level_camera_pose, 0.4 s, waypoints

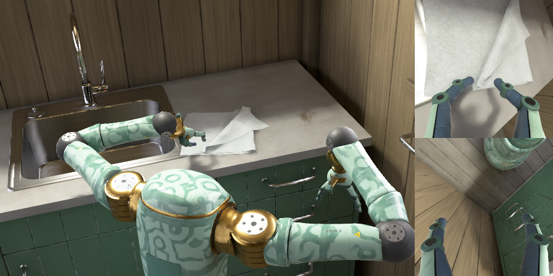R 246 869 1094, 0 100 0, -86 0 51, 83, tips 0 -50 96, 0 49 97. L -91 902 1460, 47 70 54, 87 -47 -16, 22, tips 0 17 96, 0 -17 97. Camera 1856, -4 52 85, 100 7 0
R562717523500600500414500551083t500500500i500500500 L477726615547570554587453484022t500500500i500500500

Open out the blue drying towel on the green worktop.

L478726615550574544582475448022i500499500
